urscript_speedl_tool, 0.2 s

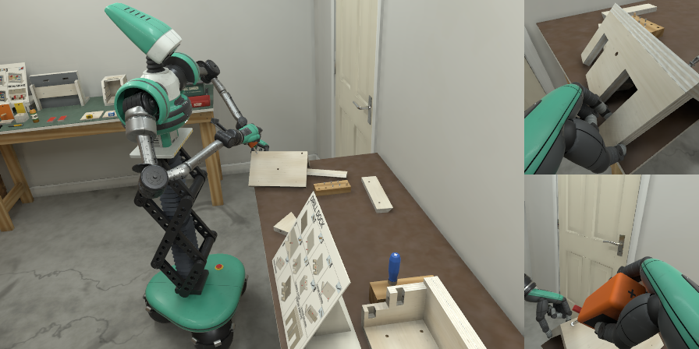R -106 729 1675, 7 72 69, 81 -45 38, 36, tips 14 18 124, 23 69 125, 6 69 125, -10 43 56, -22 42 51. L -84 942 1866, -9 82 -56, -99 1 16, 20, tips 14 -23 124, 14 -72 125, 6 -45 63, -10 -42 56, -22 -42 51. Base. Camera 971, -4 48 88, 100 8 0

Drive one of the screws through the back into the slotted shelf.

speedl(in_tool([0.000, 0.002, 0.004, 0.00, 0.00, 0.00]), a=5) # right
rq_move(200) # right
set_thumb([0.000, 0.000, 0.000]) # right
set_index([0.000, 0.000, 0.000]) # right
set_middle([0.000, 0.000, 0.000]) # right
set_ring([0.000, 0.000, 0.000]) # right
set_little([0.000, 0.000, 0.000]) # right
speedl(in_tool([0.000, 0.000, 0.000, 0.00, 0.00, 0.00]), a=5) # left
rq_move(242) # left
set_thumb([0.000, 0.000, 0.000]) # left
set_index([0.000, 0.000, 0.000]) # left
set_middle([0.000, 0.000, 0.000]) # left
set_ring([0.000, 0.000, 0.000]) # left
set_little([0.000, 0.000, 0.000]) # left
set_base([0.000, 0.000, 0.00])
